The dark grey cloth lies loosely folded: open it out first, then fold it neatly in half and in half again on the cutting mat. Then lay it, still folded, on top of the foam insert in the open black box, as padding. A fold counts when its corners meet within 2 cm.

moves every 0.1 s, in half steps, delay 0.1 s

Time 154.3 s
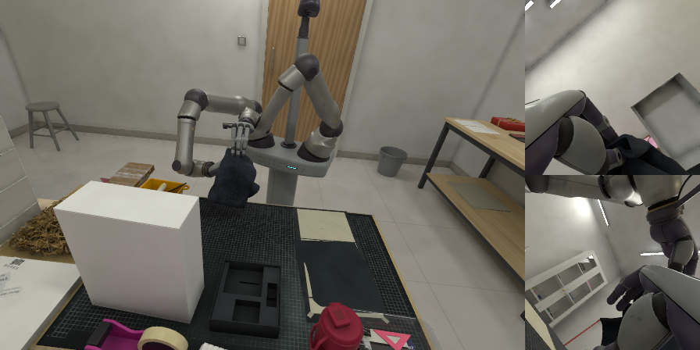C530 R492638469573535441548412506062t516513637i526590638m505591638r485585634 L482604457496562422504578562001t516462637i523444638m505445639r488448634

Rr501486497
Rr501486496
Rr501486495
Rr501487494
Rr501487493
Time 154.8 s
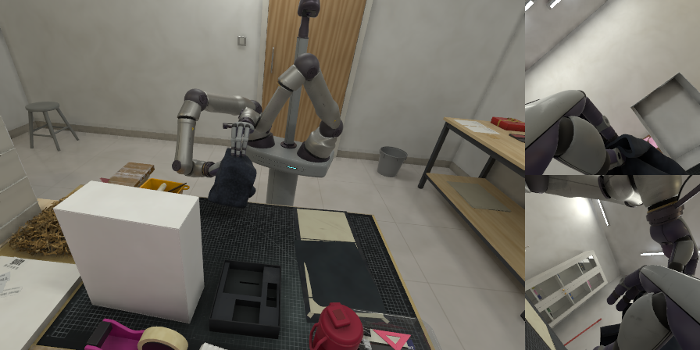C530 R492638469573535441548412506062t516512637i526590638m506591638r487563628 L482604457496562422504578562001t516462637i523444638m506445639r488448634

Rr501488493
Rr501488492
Rr501489491
Rr501490491
Rr501490490
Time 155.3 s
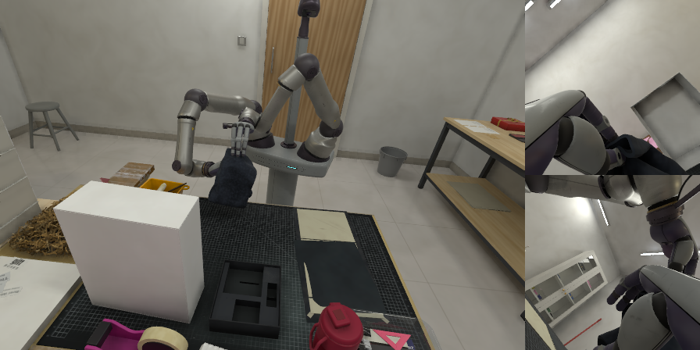C530 R492638469573535441548412506062t517512637i526590638m506591638r489544616 L482604457496562422504578562001t516462637i523444638m506445639r488448634

Rr501491490
Rr501492490
Rr500492489
Rr500493489
Rr500494489
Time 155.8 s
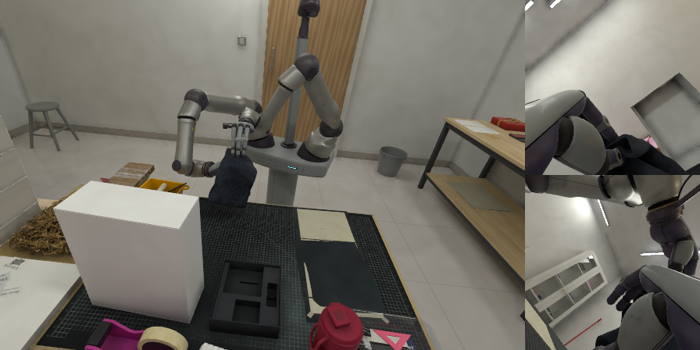C530 R492638469573535441548412506062t516512637i526590638m505591638r489530599 L482604457496562422504578562001t516462637i523444638m506445639r488448634

Rr500495488
Rr500496489
R499500499t500503500i500497500m500497500r500507518
R494500494t500505500i500495500m500495500r498536547
R492500489m500495500r498535544
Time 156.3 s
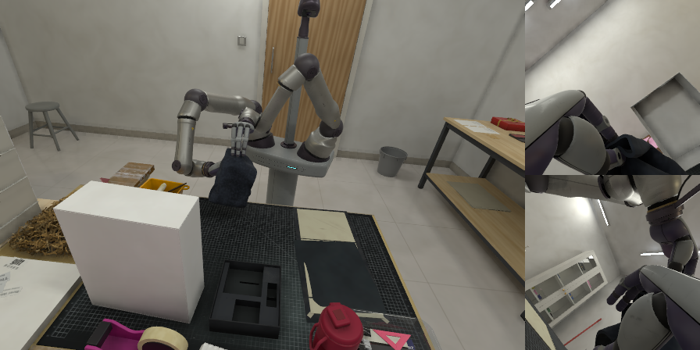C530 R492638469573535441548412506059t517513637i526589638m505589638r490527599 L482604457496562422504578562001t516462637i523444638m506445639r488448634

R489498486t500504500i500495500m500495500r498524523
R490498487t500504500i500495500m500495500r500505505
R494500491t500504500i500495500m500495500r500497501
Rt500505500i499495500m500495500r500496500
Rt500507500i499495500m500495500r500497500
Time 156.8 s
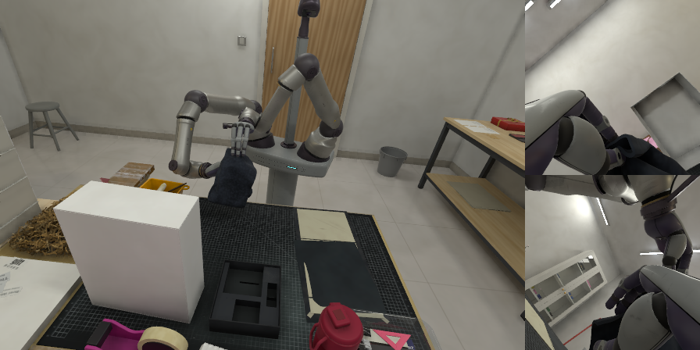C530 R490637466573535442548412506045t517520637i525581638m506581638r488555634 L482604457496562422504578562001t516462637i523444638m506445639r488448634

Rt500507500i499495500m500495500
Rt500507500i499494500m500495500
Rt500507500i499494500m500495500
Rt500507500i499494500m500495500
Rt500507500i499494500m500495500
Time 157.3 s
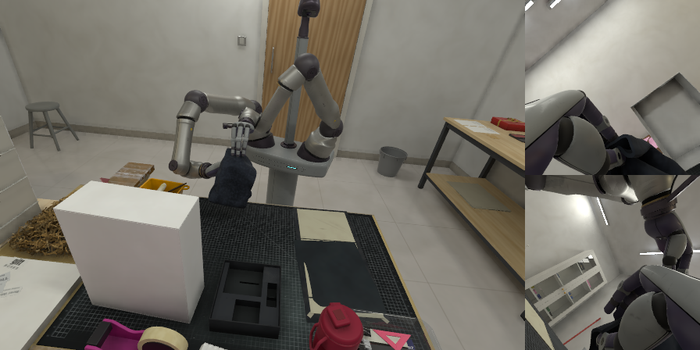C530 R490637466573535441548412506026t517530637i524572638m506573638r488553633 L482604457496562422504578562001t516462637i523444638m506445639r488448634

Rt500506500i499494500m500495500
Rt500506500i499494500m500495500
Rt500506500i499494500m500495500
Rt500506500i499494500m500495500
Rt500506500i499494500m500495500
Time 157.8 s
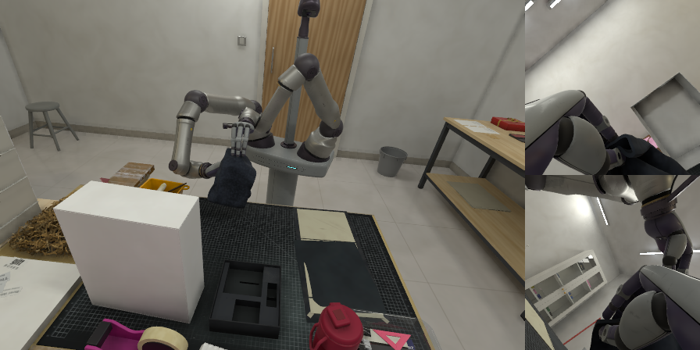C530 R490637466573535441548412506008t517540637i523563638m506565638r488553633 L482604457496562422504578562001t516462637i523444638m506445639r488448634

Rt500506500i499494500m500495500
Rt499507499i499493499m500495500
Rt499509499i499492498m500494500
Rt500505499i500495499m500494500
Rm500493499
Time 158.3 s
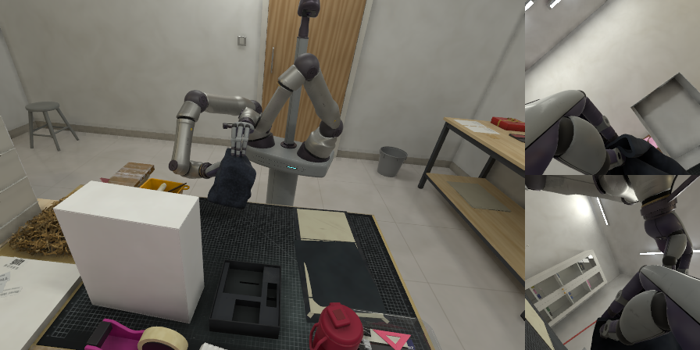C530 R490637466573535441548412506000t516542639i523558639m505559639r488552633 L482604457496562422504578562001t516462637i523444638m506445639r488448634

Rt501513496i499492497m500496497
Rt502527490i499484494m500492495
Rt504540482i498477490m500489493
Rt505543479i498474488m500487493
hold
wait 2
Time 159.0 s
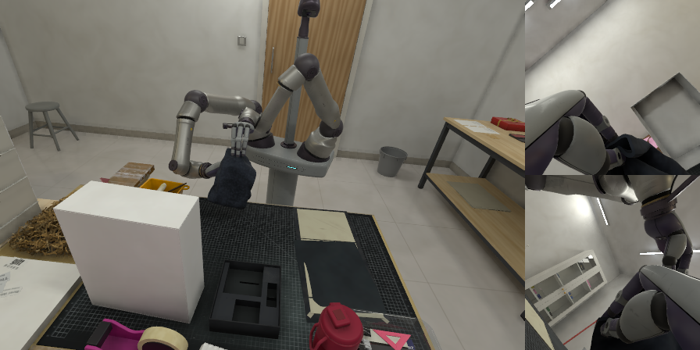C530 R490637466573535441548412506000t516544638i523557639m506559639r488552633 L482604457496562422504578562001t516462637i523444638m506445639r488448634

hold
L499496499
L499492499
L497490497
L497488497
L497486497
R501502501501500499500 L497486497
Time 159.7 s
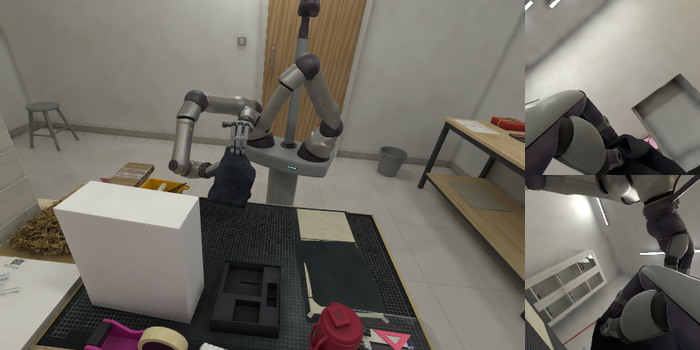C530 R489637466573535441547412506000t516544638i523557639m506559639r488552633 L481602457496563422504578562001t516462637i523445638m505445639r488448634

L497490497
L497490497
L497490497
L497490497
L497490497
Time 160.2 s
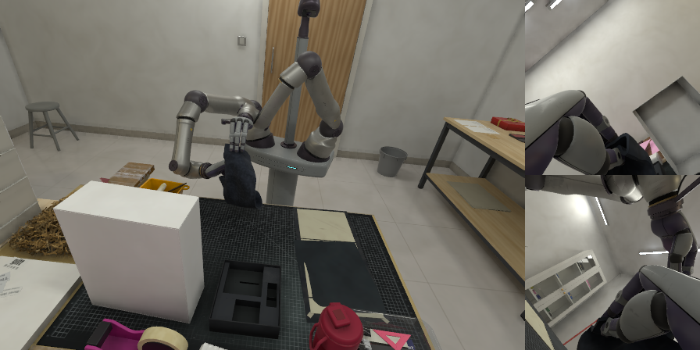C530 R490637466573535442547412506000t516544638i523557639m506559639r488552633 L480599456496562422504578562000t516461637i523445638m506445638r488448634

L499490499
L499490499
L497490497
L497490497
L497488497
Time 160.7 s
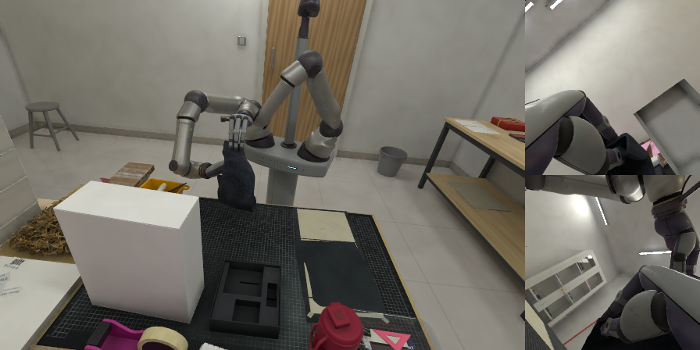C530 R490637466573535442547412506000t516544638i523557639m506559639r488552633 L480596455496562422504578562000t516461637i523445638m505445638r488448634

L497488497
L497490497
L497490497
L497490497
L497490497
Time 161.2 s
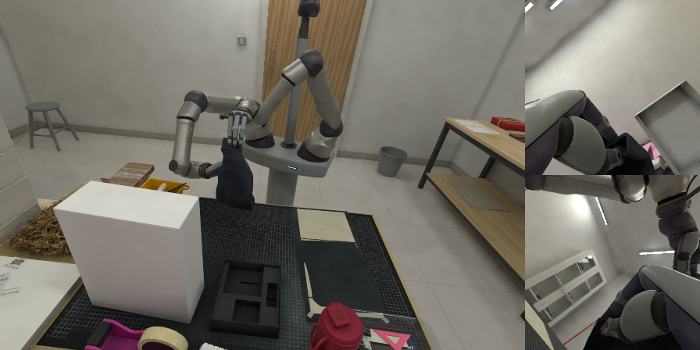C530 R490637466573535442547412506000t516544638i523557639m505559639r488552633 L479593454496562422504578562000t516461637i523445638m506445638r488448634

L497488497
hold
hold
hold
hold
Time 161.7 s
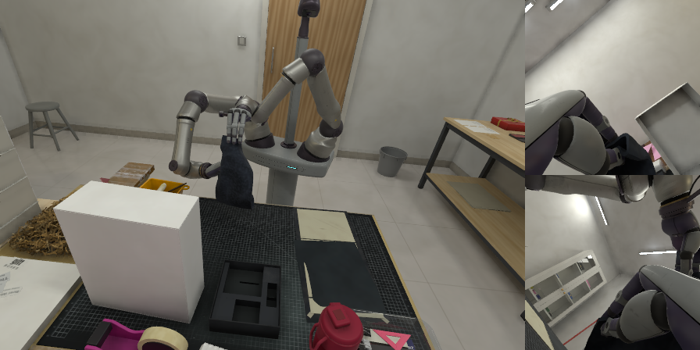C530 R490637466573535442547412506000t516544638i523557639m505559639r488552633 L478591454496562422504578562000t516461637i523445638m506445638r488448634

hold
hold
hold
hold
hold
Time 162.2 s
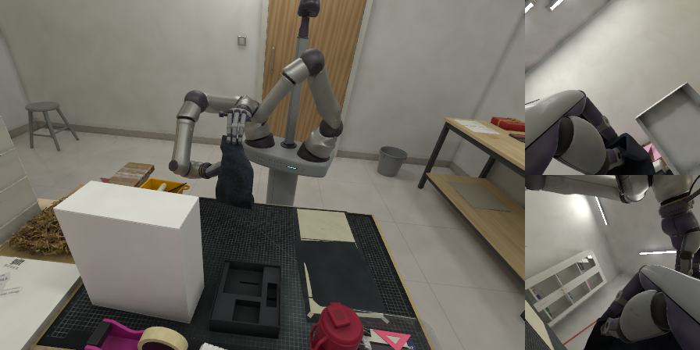C530 R490637466573535442547412506000t516544638i523557639m506559639r488552633 L478591454496562422504578562000t516461637i523445638m506445638r488448634

hold
hold
hold
hold
L500494500
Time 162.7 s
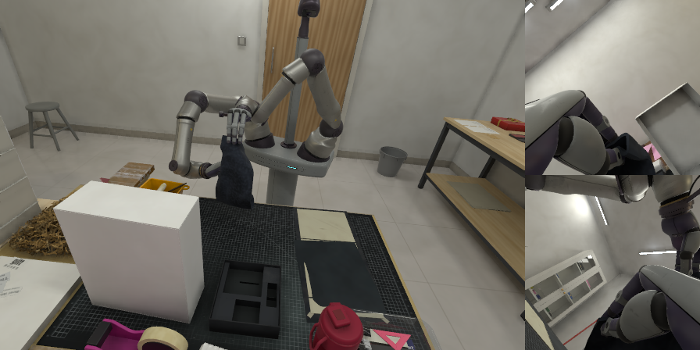C530 R490637466573535442547412506000t516544638i523557639m505559639r488552633 L478591454496562422504578562000t516461637i523445638m506445638r488448634

R500504500t504534484i499482493m500492495r500505501 L501472504503500500500
R500508500t502508496i500502499m500509499r499516502 L501450510506500500500
R500510500t500478499i502522501m500527500r497533502 L501438513506500500500
R500510500t500468499i503530499m500529500 L503436511506500500500
R500508500t500466500i503527498m500523498r498520499 L503436511508500500500
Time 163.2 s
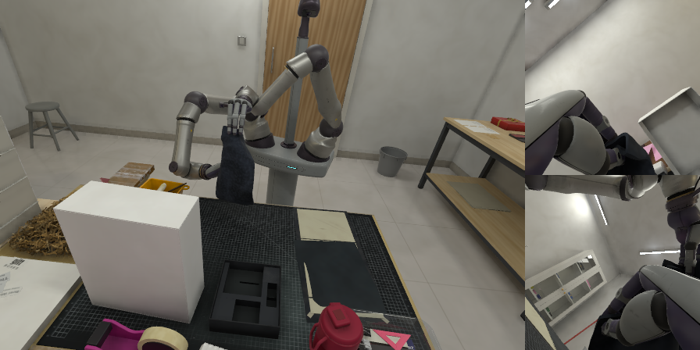C530 R490639466573535442547412506007t516544637i524564639m505570639r487567635 L479582456496565424504576565000t516461637i523445638m505445638r488448634

R500508500t500483499i501514498r499515497 L503436511508500500500
R500508500t500495499i500504499m500502499r499507498 L501436513506500500500
R496508504m500498500r500503500 L501436513506500500500
R479496524t500501500r500499501 L503438511506500500500
R462484544r500499501 L503442511507500499500
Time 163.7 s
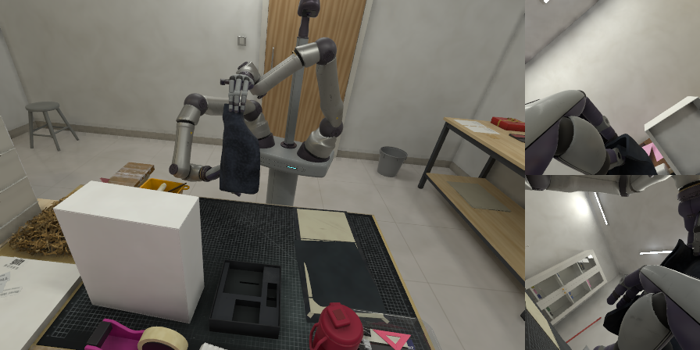C530 R489641467573535442547412506062t516513636i526590638m506591637r485592633 L479564459496570428504572570000t516461637i523445638m506445638r488448634

R447478555499500501500r500499500 L503448511506500500500
R440476556 L501460507504500501500
R435480551504502501500 L500480503
R428482544511506503500 L500492503
R425486538514506503500
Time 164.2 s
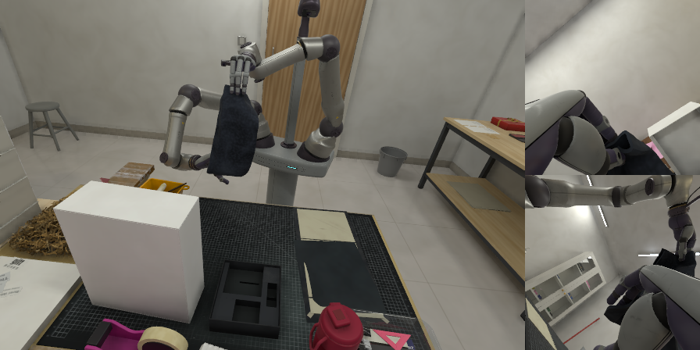C530 R475636480572536441548412504060t516513637i526590638m506590637r485590634 L480553461496573432504568573000t516461637i523445638m505445638r488448634

R424486534514506503500 L500500500
R421486528514506503500
R419484527514506503500
R422482518518506507500
R426478508523504514500
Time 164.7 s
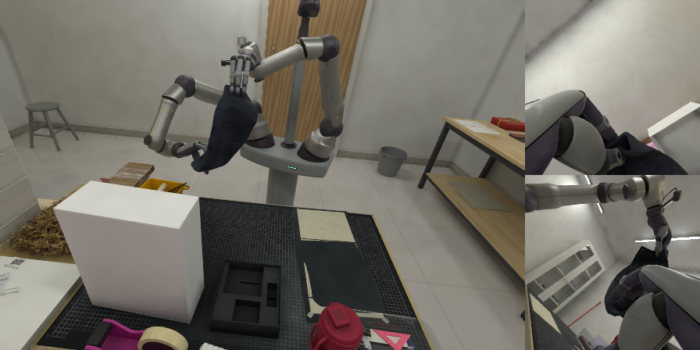C530 R453632489567546442550414490060t516513637i526590638m505590637r485590634 L480553461496573432504569573000t516461637i523445638m506445638r488448634

R432478500527502518500
R435476494528502520500
R436474490528502523500
R436474487528502523500
R441474486528502523500
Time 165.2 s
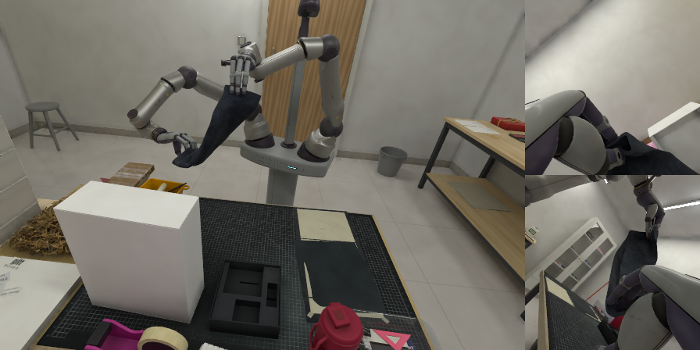C530 R433627490556570455563429469060t516513637i526590638m505590638r485590634 L480553461496573432504569573000t516461637i523445638m505445638r488448634

R443476486527502521500
R449480489523502517500
R460486491518500513500
R479492496511500509500
R494498497 L500500500501500499500
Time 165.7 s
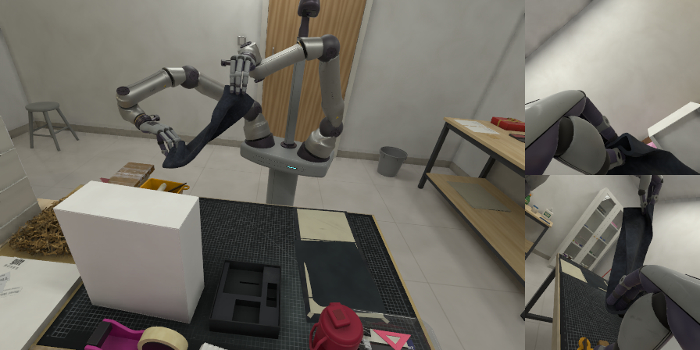C530 R418621487542587473574450454060t516513637i526590638m505590638r485590634 L480553461496573432504569573000t516461637i523445638m505445638r488448634

Rm500499500
hold
hold
Rm500498500
hold
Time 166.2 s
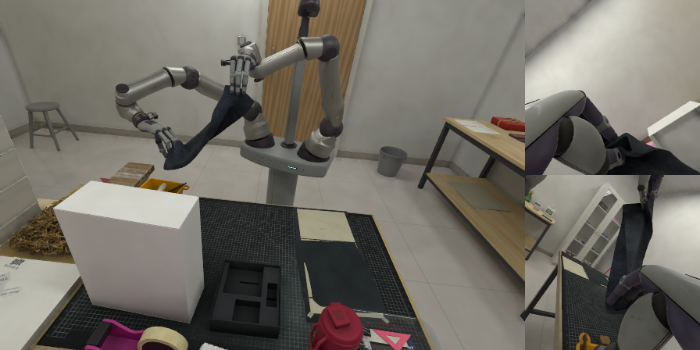C530 R417621487541588475574452453060t516513637i526590638m506591638r485590634 L480553461496573432504568573000t516461637i523445638m505445638r488448634

hold
hold
hold
hold
hold
hold
hold
hold
hold
hold
hold
Rm500499500
hold
hold
hold
hold
hold
hold
hold
hold
hold
Rm500499500
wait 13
R496502501499504499500 L501500504508500500500
R490504501499508499500 L501502510520500500500
R489504503499508499500 L500502511524502499500
R489504503499508499500 L501502510523502497500
